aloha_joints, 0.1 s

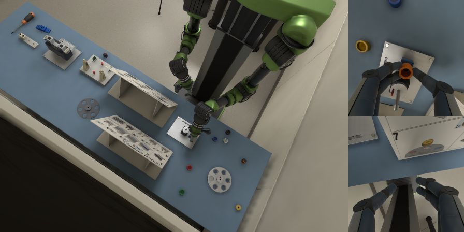R joints -14 -25 140 38 -98 120, 286 -102 92, 0 0 -100, -9 -100 0, 41, tips 0 -29 146, 12 29 146, -12 29 146. L joints -24 -1 114 -25 -82 -146, 475 95 60, -2 3 -100, 97 24 -1, 18, tips 0 20 145, 12 -16 146, -12 -15 146. Torso joints 639. Base. Camera 904 68 1328, -34 -10 -93, -54 84 11
[-0.426, -0.018, 1.990, -0.431, -1.424, -2.547, 0.14, 0.000, 0.020, 0.145, 0.012, -0.016, 0.146, -0.012, -0.015, 0.146, -0.242, -0.429, 2.436, 0.661, -1.706, 2.092, 0.32, 0.000, -0.029, 0.146, 0.012, 0.029, 0.146, -0.012, 0.029, 0.146, 0.639, 0.000, 0.000, 0.000]

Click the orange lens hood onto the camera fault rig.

[-0.426, -0.022, 1.980, -0.431, -1.411, -2.541, 0.02, 0.000, 0.013, 0.143, 0.012, -0.009, 0.144, -0.012, -0.010, 0.145, -0.242, -0.429, 2.436, 0.661, -1.706, 2.092, 0.32, 0.000, -0.030, 0.145, 0.012, 0.028, 0.147, -0.012, 0.028, 0.147, 0.639, 0.000, 0.000, 0.000]
